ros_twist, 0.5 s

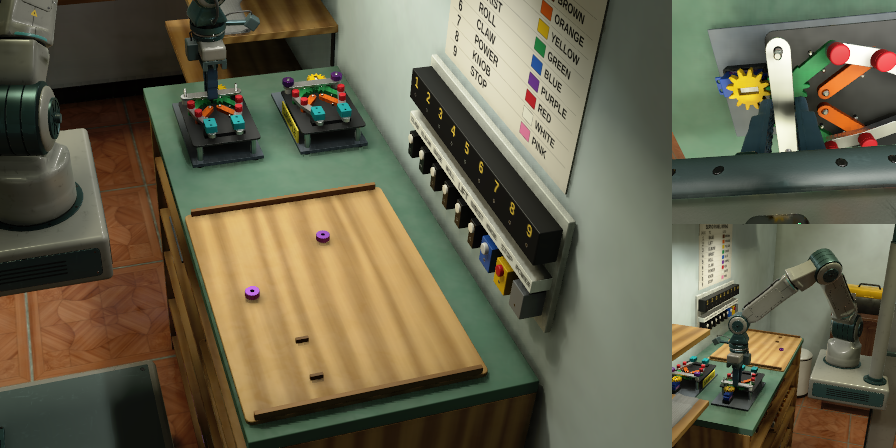R 425 325 75, 0 1 -100, 0 -100 -1, 19. Base. Camera 127 -1375 1038, 26 76 -60, 95 -30 3

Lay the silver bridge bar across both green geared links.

twist: {linear: {x: 0.001, y: 0.001, z: 0.001}, angular: {x: -0.02, y: 0.01, z: 0.00}}
gripper: {position: 0.034}
cmd_vel: {linear: {x: 0.000, y: 0.000}, angular: {z: 0.000}}
